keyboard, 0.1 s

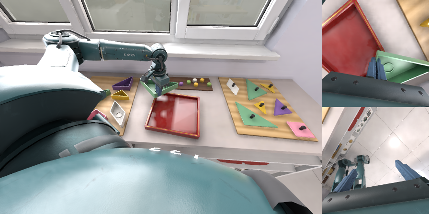R 461 215 -127, 0 100 0, 77 0 -64, 110. L -11 425 453, 0 100 0, -57 0 82, 2. Base. Head 40 50. Camera 525, 0 77 64, 100 0 0

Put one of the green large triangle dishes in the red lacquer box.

L> d15 s6 x2
